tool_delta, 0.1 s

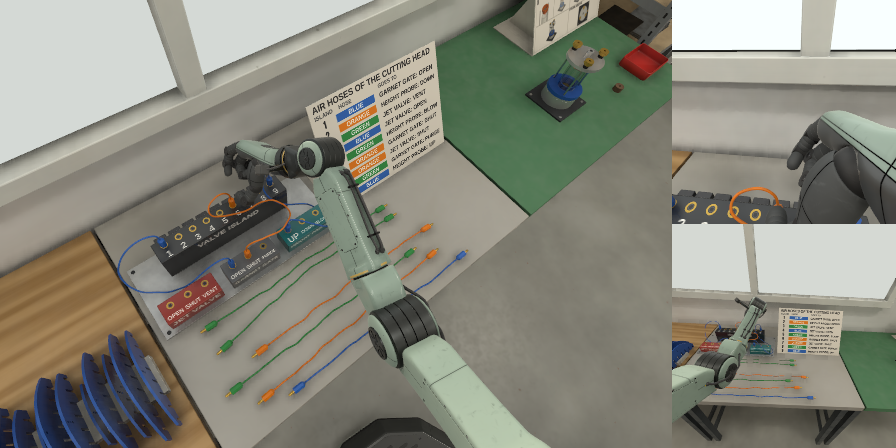R -175 771 497, -52 81 -27, -47 -1 88, 30, tips 22 22 131, 21 91 132, 7 52 89, -13 48 79. Base. Camera 948, 7 88 47, 100 -7 0

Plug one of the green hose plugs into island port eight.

R507471490501499500501t500499500i500501500m500500501r500500500 B500500500
